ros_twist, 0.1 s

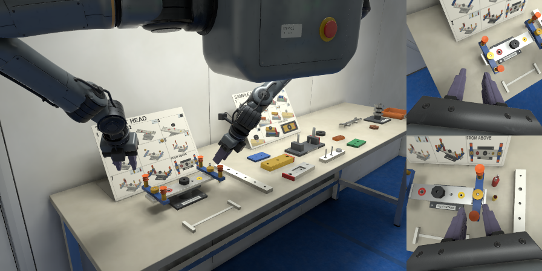R 367 -61 147, 49 25 -84, 46 -89 0, 34. L 308 297 226, 47 -22 -86, -42 -91 0, 34. Base. Camera -585 478 618, 85 -42 -33, -45 -89 -3

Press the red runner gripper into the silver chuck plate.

right_twist: {linear: {x: 0.155, y: -0.059, z: 0.147}, angular: {x: 0.06, y: -0.04, z: 0.37}}
right_gripper: {position: 0.039}
left_twist: {linear: {x: 0.000, y: 0.000, z: 0.000}, angular: {x: 0.00, y: 0.00, z: 0.00}}
left_gripper: {position: 0.034}
cmd_vel: {linear: {x: 0.000, y: 0.000}, angular: {z: 0.00}}
